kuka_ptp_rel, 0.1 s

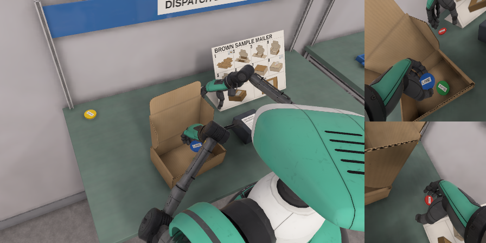R joints 41 47 -30 91 65 -68 -12, 560 -259 990, 0 2 -100, 84 54 1, 67, tips 15 6 124, 21 88 126, 4 88 125, -13 89 122, -27 89 109. L joints 35 3 -56 111 1 -103 52, 405 -79 988, -1 0 -100, -100 10 1, 46, tips 15 -17 124, 22 -77 125, 4 -78 125, -13 -70 122, -28 -73 109. Torso joints 340. Base. Camera -67 371 1834, 53 -41 -74, -55 -83 7

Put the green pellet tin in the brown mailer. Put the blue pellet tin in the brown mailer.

R: PTP_REL {A1 2.45, A2 -2.53, A3 -0.95, A4 -4.37, A5 -1.08, A6 0.28, A7 -0.97}
R: GRIP(68.7)
R: SET_middle({middle_x 0.0, middle_y 0.9, middle_z 0.0})
L: PTP_REL {A1 0.75, A2 -1.24, A3 -0.33, A4 -2.29, A5 -0.19, A6 0.52, A7 0.76}
L: GRIP(30.8)
